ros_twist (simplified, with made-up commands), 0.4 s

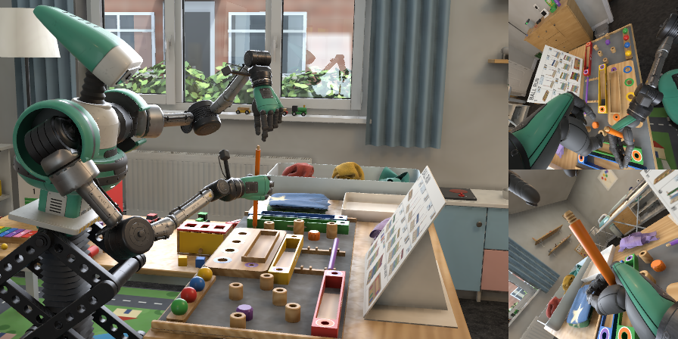R 480 302 165, 0 100 -10, 100 0 2, 0, tips 15 43 123, 21 52 125, 4 51 125, -13 51 122, -28 53 109. L 491 196 321, -9 23 -97, -48 84 24, 18, tips 15 -23 124, 15 -70 125, 7 -43 74, -10 -40 65, -21 -39 59. Base. Camera 731 -1541 549, -14 97 -19, 99 15 1

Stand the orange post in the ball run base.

right_twist: {linear: {x: 0.000, y: 0.000, z: 0.000}, angular: {x: 0.00, y: 0.00, z: 0.00}}
right_gripper: {position: 0.000}
right_thumb: {thumb_x: 0.000, thumb_y: 0.000, thumb_z: 0.000}
right_index: {index_x: 0.000, index_y: 0.000, index_z: 0.000}
right_middle: {middle_x: 0.000, middle_y: 0.000, middle_z: 0.000}
right_ring: {ring_x: 0.000, ring_y: 0.000, ring_z: 0.000}
right_little: {little_x: 0.000, little_y: 0.000, little_z: 0.000}
left_twist: {linear: {x: -0.011, y: 0.013, z: -0.069}, angular: {x: 0.01, y: -0.02, z: 0.02}}
left_gripper: {position: 0.015}
left_thumb: {thumb_x: 0.000, thumb_y: -0.011, thumb_z: -0.004}
left_index: {index_x: 0.000, index_y: 0.013, index_z: -0.004}
left_middle: {middle_x: 0.000, middle_y: 0.000, middle_z: -0.005}
left_ring: {ring_x: 0.003, ring_y: 0.000, ring_z: -0.001}
left_little: {little_x: -0.001, little_y: 0.000, little_z: -0.005}
cmd_vel: {linear: {x: 0.000, y: 0.000}, angular: {z: 0.000}}
